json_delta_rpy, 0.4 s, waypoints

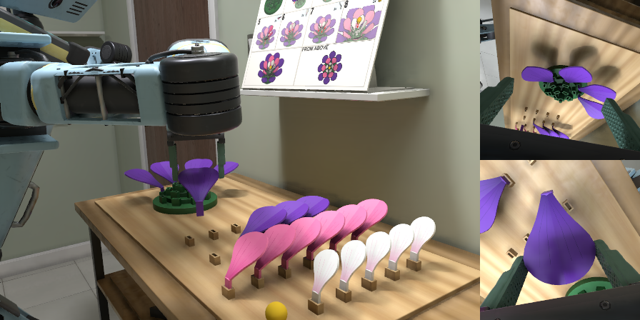R 379 -247 148, 1 2 -100, -89 46 0, 82. L 401 203 226, 2 -44 -90, 100 8 -2, 110. Base. Camera 3 -1014 351, 52 83 -21, 84 -53 -4

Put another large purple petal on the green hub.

{"right": {"position": {"x": -23.4, "y": 93.4, "z": -0.3}, "rotation": {"roll": 0.7, "pitch": -0.1, "yaw": 46.8}, "grip": 0.66}, "left": {"position": {"x": 0.0, "y": 0.0, "z": -0.4}}, "base": {"forward": -0.1, "left": -0.1, "turn_left": 0.0}}
